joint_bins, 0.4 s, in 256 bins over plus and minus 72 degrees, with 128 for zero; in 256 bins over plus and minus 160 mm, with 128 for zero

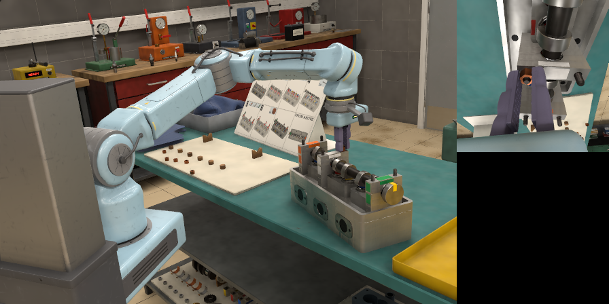R joints 10 75 -91 92 39 111 163, 406 -433 165, 0 0 -100, -85 52 0, 12. Torso joints 506. Base. Camera -687 -627 535, 87 39 -32, 38 -92 -9

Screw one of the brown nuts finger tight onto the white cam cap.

129 138 116 128 128 146 132 1 128 128 128 128
